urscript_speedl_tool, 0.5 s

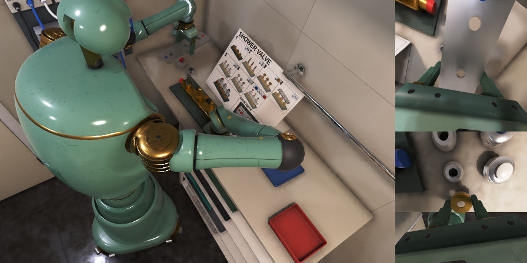R 122 929 531, 0 100 -1, 70 -1 -71, 46. L -14 854 1050, 0 100 0, -70 -1 72, 84. Base. Camera 1762, 5 84 55, 100 -6 0

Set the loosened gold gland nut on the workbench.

speedl(in_tool([0.001, -0.002, 0.030, 0.00, 0.00, 0.00]), a=5) # right
rq_move(171) # right
speedl(in_tool([0.000, 0.000, 0.000, 0.00, 0.00, 0.00]), a=5) # left
rq_move(85) # left
set_base([0.000, 0.000, 0.000])
